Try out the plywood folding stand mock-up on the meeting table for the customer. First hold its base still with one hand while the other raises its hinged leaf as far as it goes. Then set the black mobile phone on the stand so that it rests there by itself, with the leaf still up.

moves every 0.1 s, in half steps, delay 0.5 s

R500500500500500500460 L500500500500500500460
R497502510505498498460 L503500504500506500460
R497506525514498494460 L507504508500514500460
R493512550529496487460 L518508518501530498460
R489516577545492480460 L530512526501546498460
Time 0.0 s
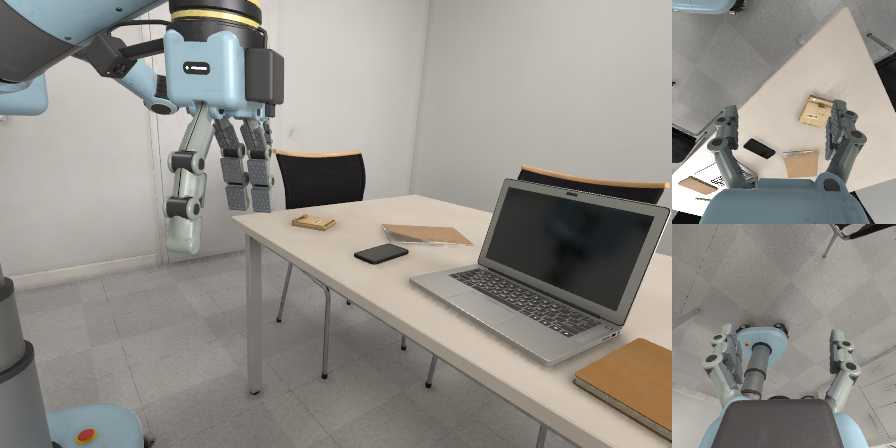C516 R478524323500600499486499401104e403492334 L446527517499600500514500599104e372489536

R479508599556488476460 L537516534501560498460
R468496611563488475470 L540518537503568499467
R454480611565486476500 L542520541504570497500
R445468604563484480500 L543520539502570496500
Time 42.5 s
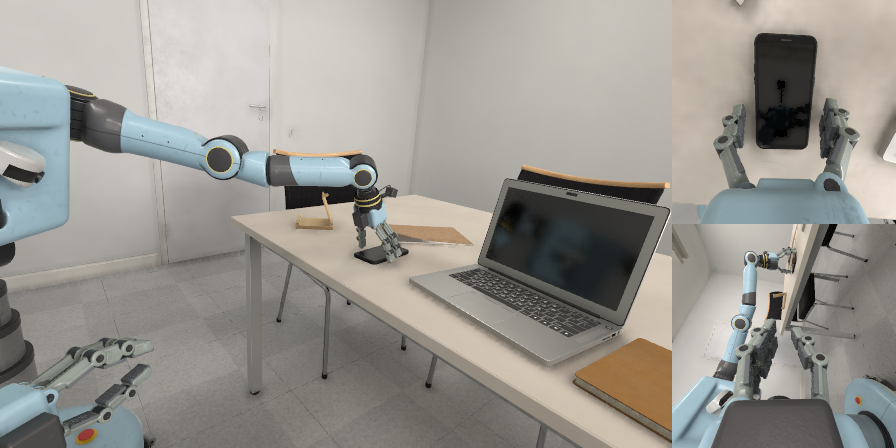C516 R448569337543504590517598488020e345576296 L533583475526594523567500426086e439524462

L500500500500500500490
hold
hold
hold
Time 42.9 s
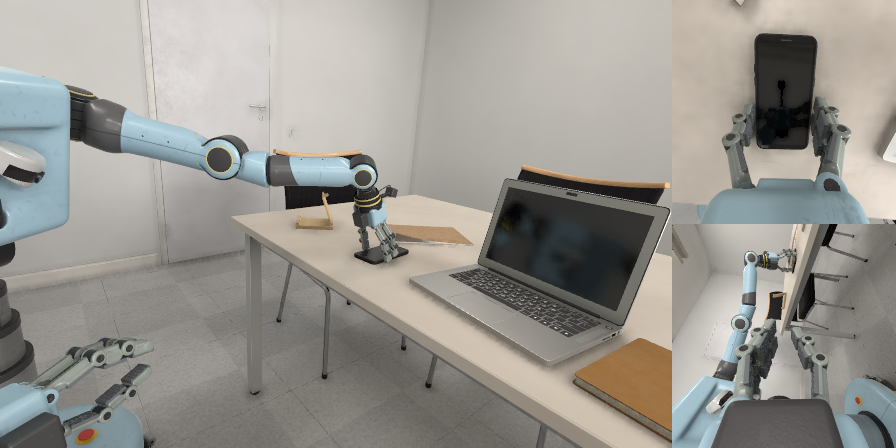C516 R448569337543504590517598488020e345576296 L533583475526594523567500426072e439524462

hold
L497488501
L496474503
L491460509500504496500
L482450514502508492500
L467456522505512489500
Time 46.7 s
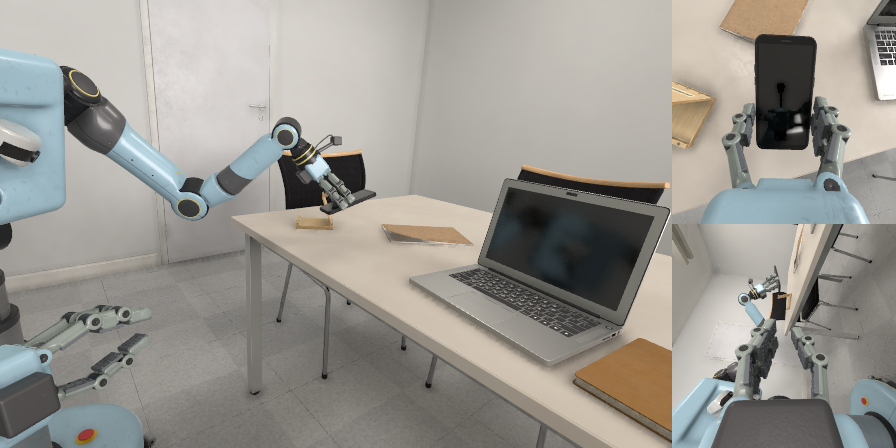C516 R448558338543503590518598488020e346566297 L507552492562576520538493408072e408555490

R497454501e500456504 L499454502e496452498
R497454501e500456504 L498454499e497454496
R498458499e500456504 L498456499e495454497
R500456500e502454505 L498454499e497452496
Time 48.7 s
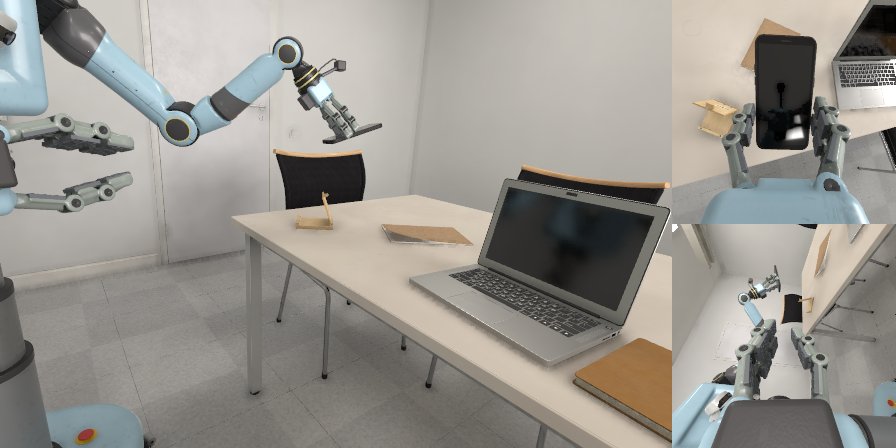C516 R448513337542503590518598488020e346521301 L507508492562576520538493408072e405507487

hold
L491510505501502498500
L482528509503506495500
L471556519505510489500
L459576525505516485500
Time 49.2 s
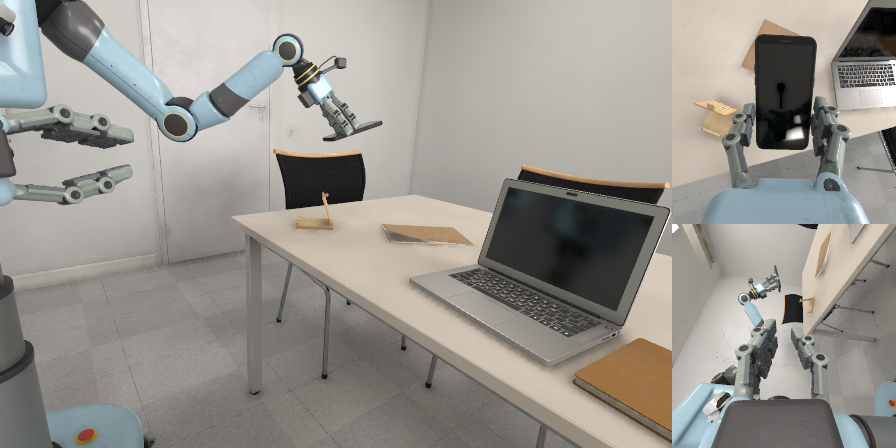C516 R448512337543503590518598488020e346519301 L507507492562576520538493408072e405505486

L452594530507518481500
L448598533507520481500
L447600532507520481500
L447600532507520481500
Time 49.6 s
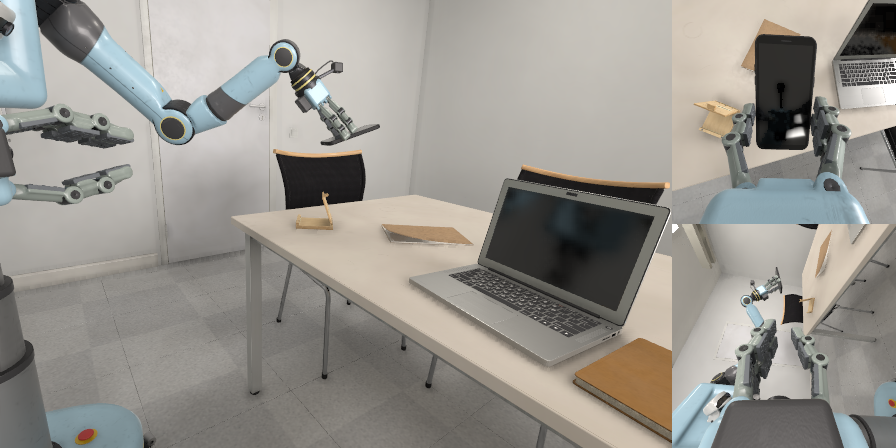C516 R448512337543503590518598488020e346519301 L505511493564574519535494407072e402507488

L446602529507518481500
L448600534507518481500
L454588544508516479500
L459574560507514477500
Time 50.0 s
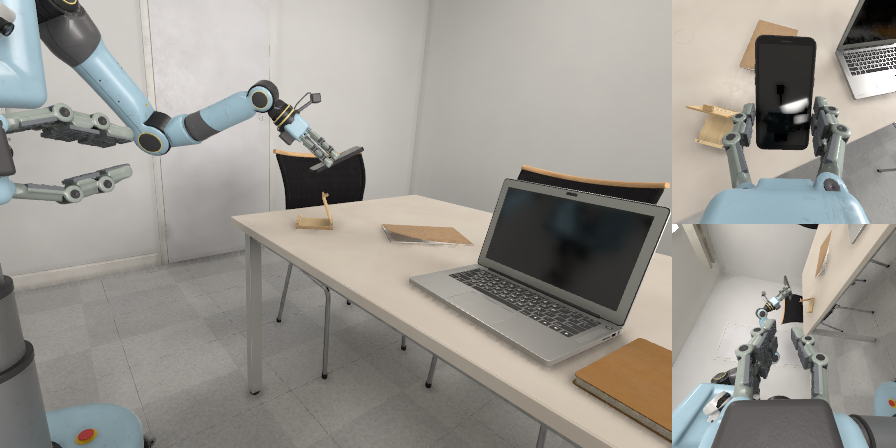C516 R448512337542503590518598488020e346519301 L496529499575565514523495403072e381515501

L471550582504508473500
L482530600503504470500
L490514611502502468500
L497514612503500470500
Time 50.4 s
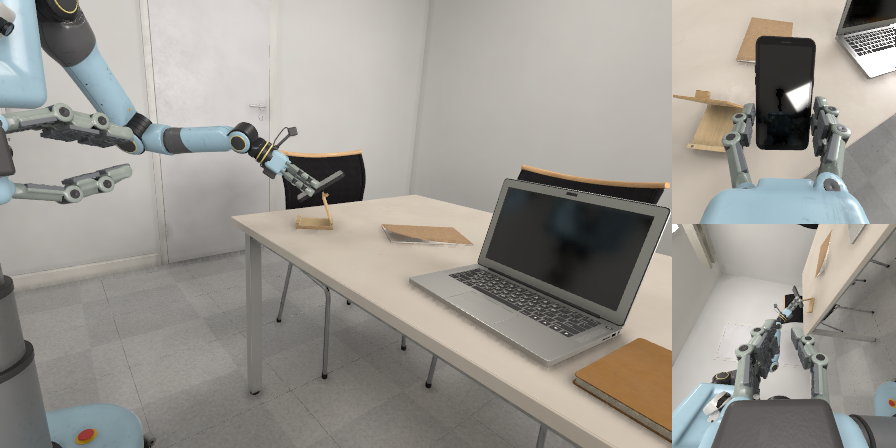C516 R448512337542503590518598488020e346519301 L486550506584554507509498400072e361517511

L505518598502498474500
L515522579502498479500
L516522550501498485500
L512516526
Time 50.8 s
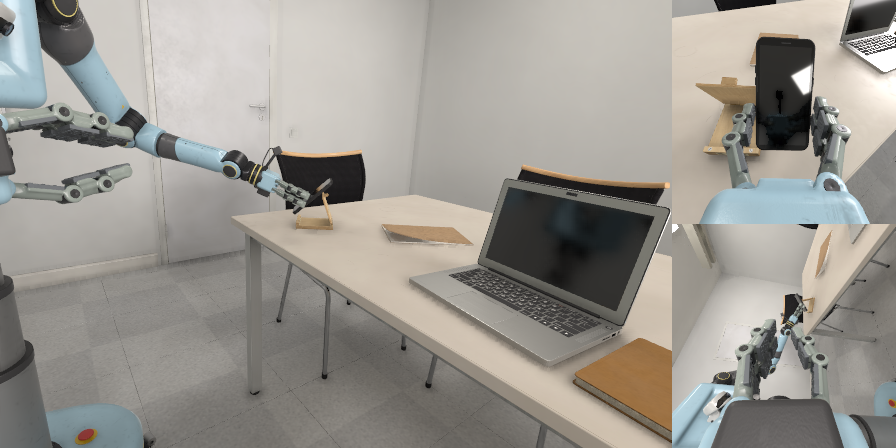C516 R448512337543503590518598488020e346519301 L481559523593536503503499400072e352513518

L506508510499498497500
hold
hold
hold
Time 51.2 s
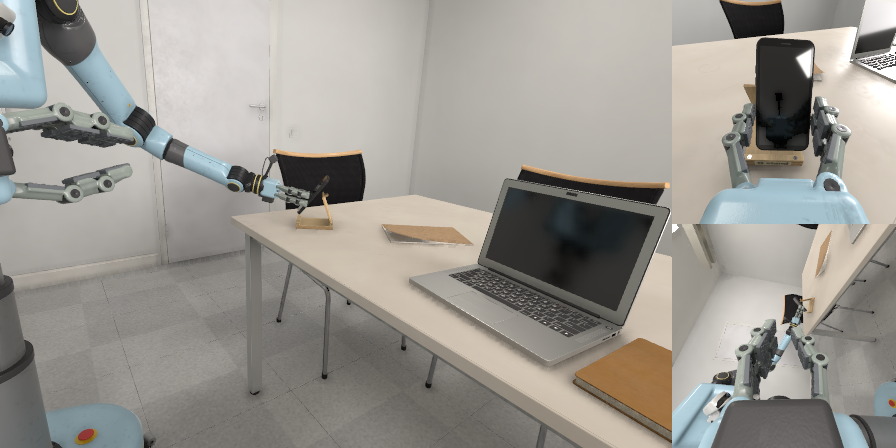C516 R448512337543504590518598488020e346519301 L481563541598520502502500400072e358512518

L500500500502500496500
L500504500500500491500
L498508499499502488500
L498508499499502488500
L497508501499502488500
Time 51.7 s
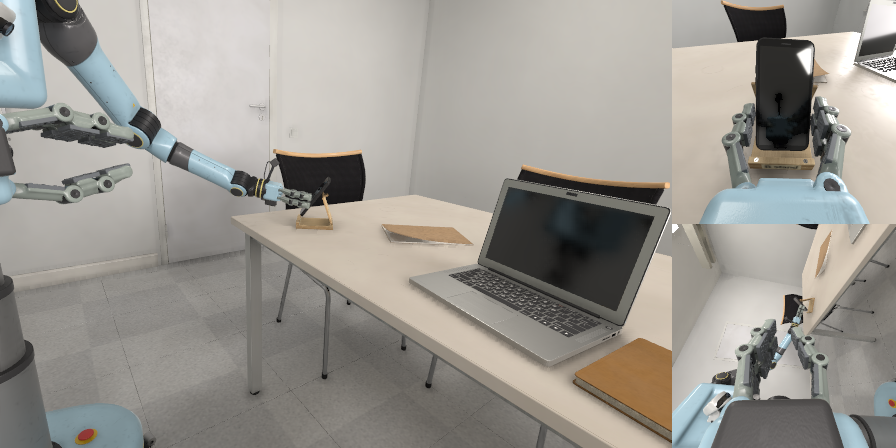C516 R448512337543504590518598488020e346519301 L482564543598518503503499400072e363513515

L497508501499502488500
L498510499
L501510498
L501508498
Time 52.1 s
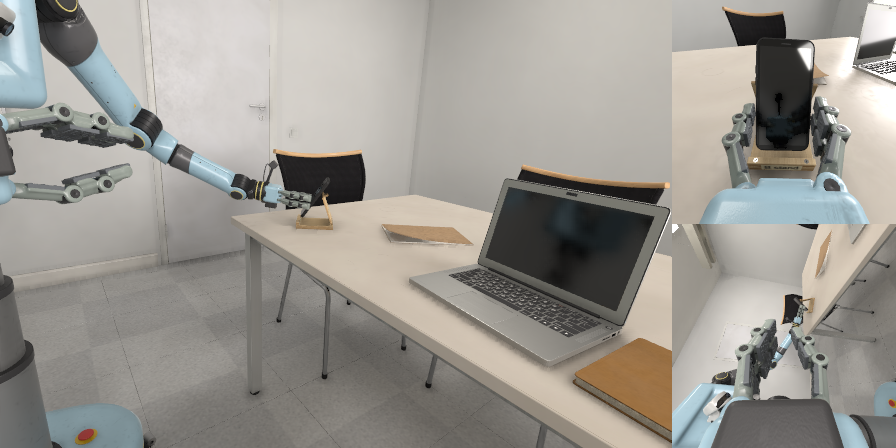C516 R448512337543504590518598488020e346519301 L482565543599513502503499400072e365514513

L498510499
L499510502
L500512500
L500512500
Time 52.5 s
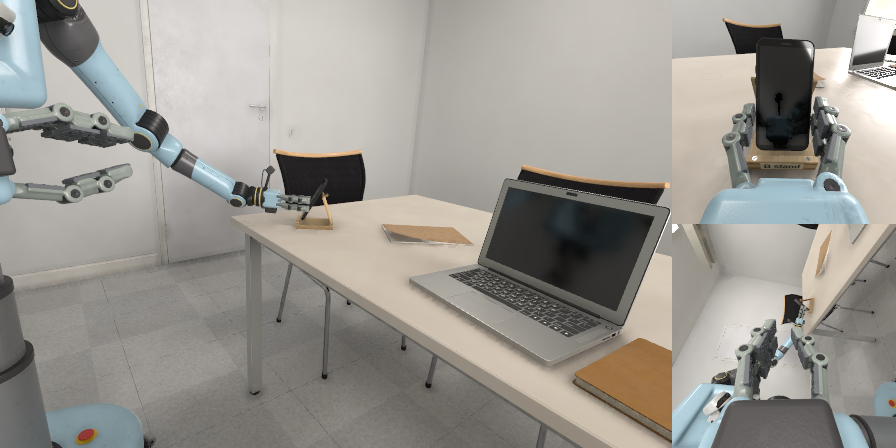C516 R448512337543504590518598488020e346519301 L482567543600506501501499400072e371514510

L498498499
hold
hold
hold
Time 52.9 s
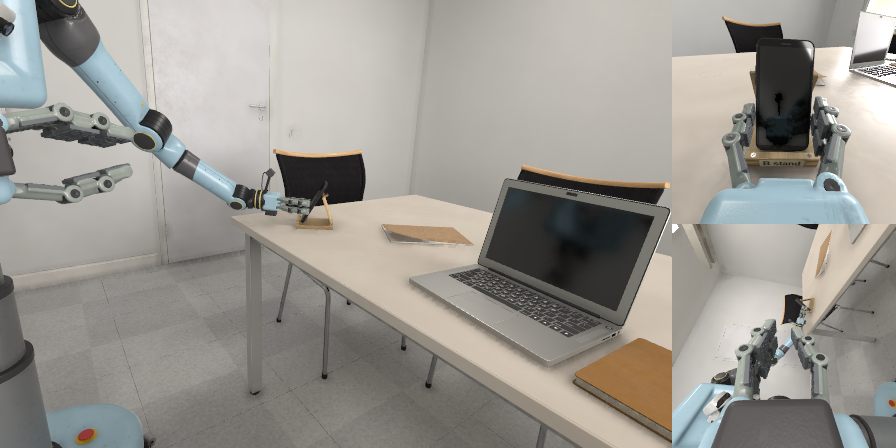C516 R448512337543503590518598488020e346519301 L482570543600506501501499400072e375514508

hold
hold
L500498500501500498526
hold
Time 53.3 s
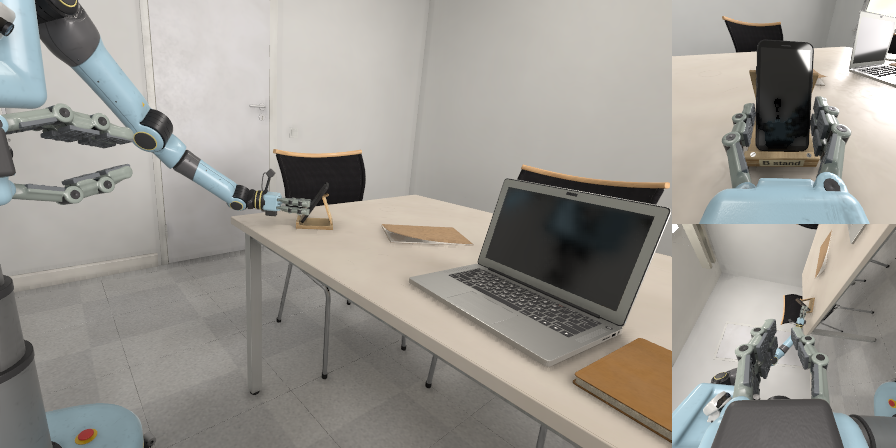C516 R448512337543503590518598488020e346519301 L482570543600507501501498400072e374514508

hold
hold
hold
hold
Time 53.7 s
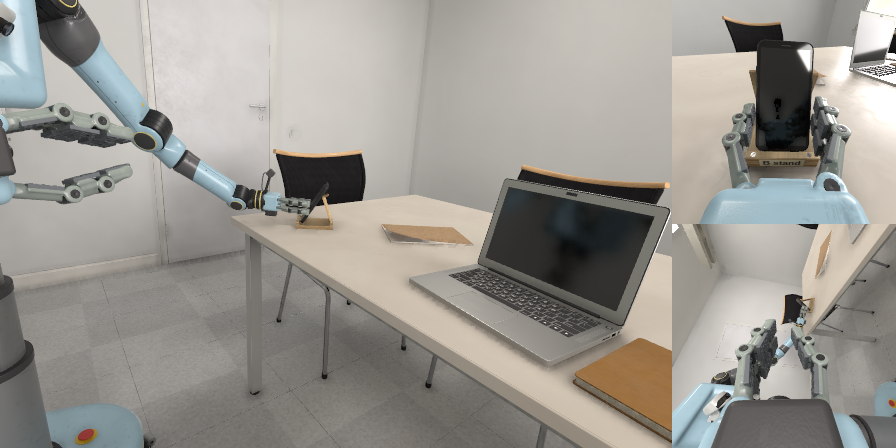C516 R448512337543503590518598488020e346519301 L482570543600507501501499400072e374514508

hold
hold
L493498501
L487498500
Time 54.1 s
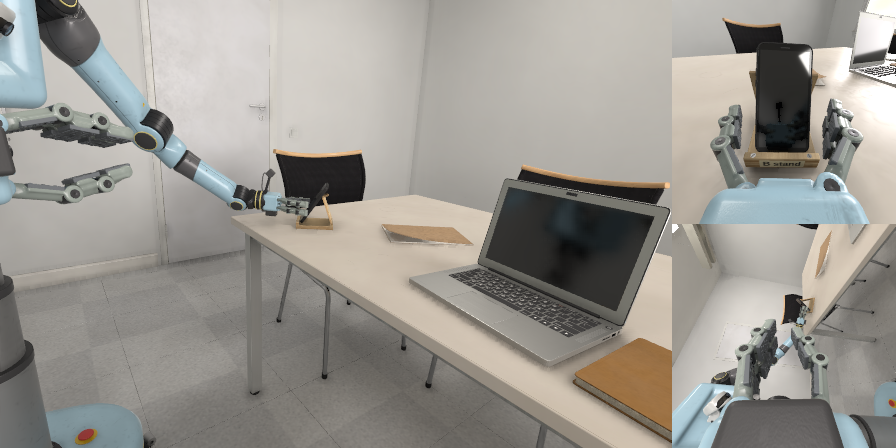C516 R448512337543503590518598488020e346519301 L482570543600506501501499400098e375514508

L470494501
L455484500
L439472501
L435458501
L441458498
L457466497
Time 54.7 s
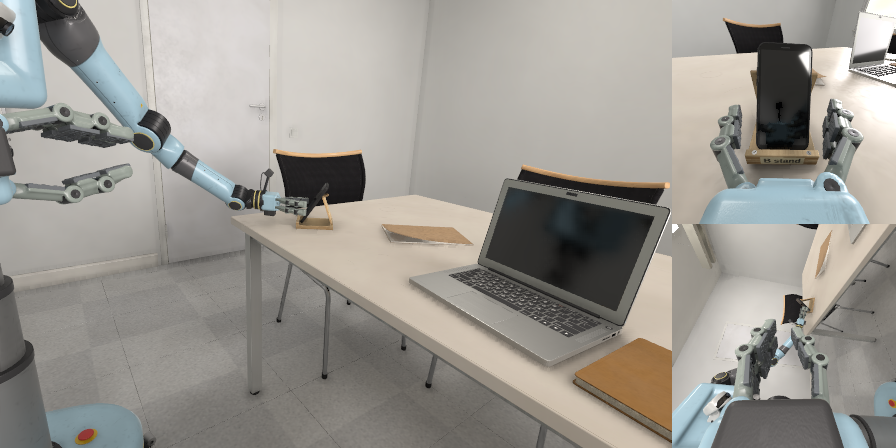C516 R448512337543503590518598488020e346519301 L480569543600506501501499400098e373515509

L475480497
L491490500
hold
hold
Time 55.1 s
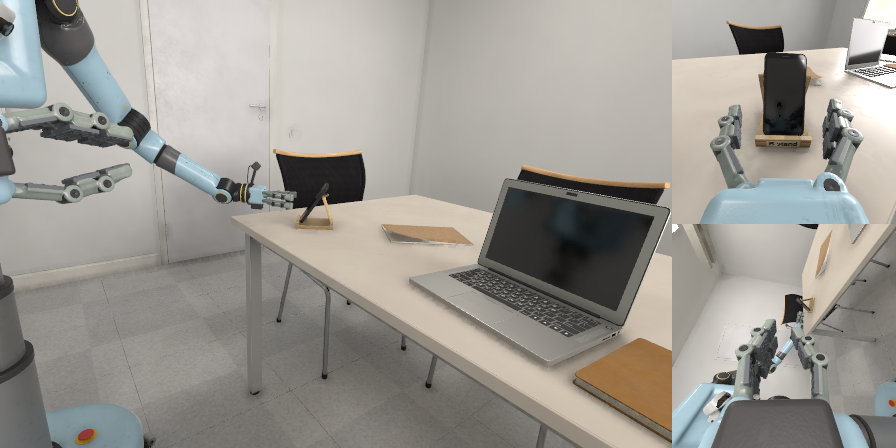C516 R448512337542503590518598488020e346519301 L469563543600507501501499400098e354514517

hold
hold
hold
hold
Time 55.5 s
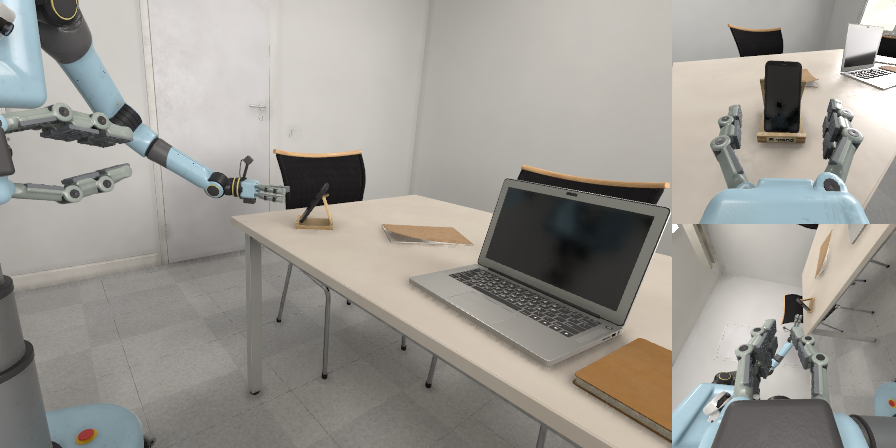C516 R448512337543503590518598488020e346519301 L464560542600506501501499400098e346510522

hold
hold
hold
hold
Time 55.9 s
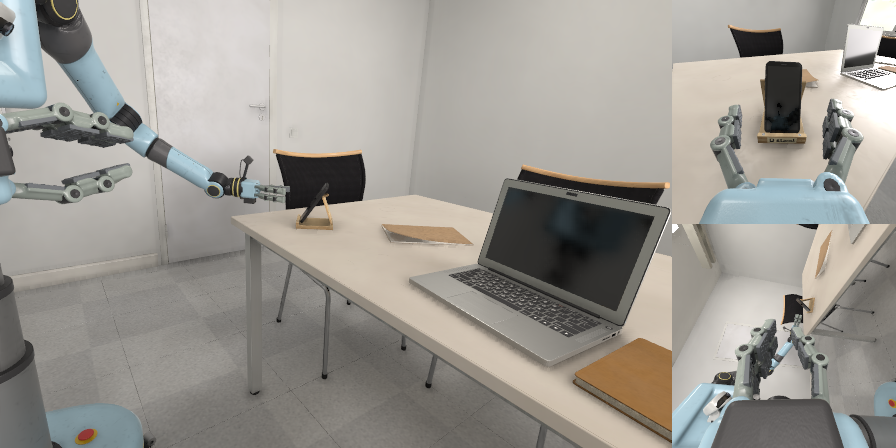C516 R448512337543503590518598488020e346519301 L464560543600506501501499400098e346510522

hold
hold
hold
hold
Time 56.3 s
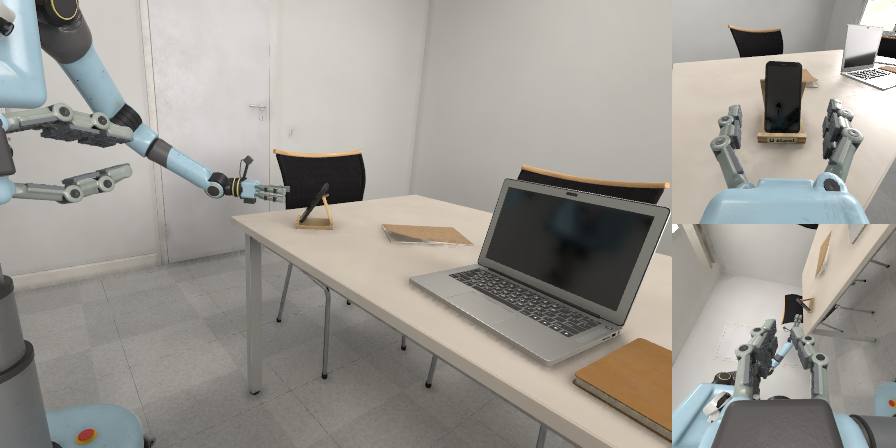C516 R448512337543503590518598488020e346519301 L464560543600506501501499400098e346510522

done
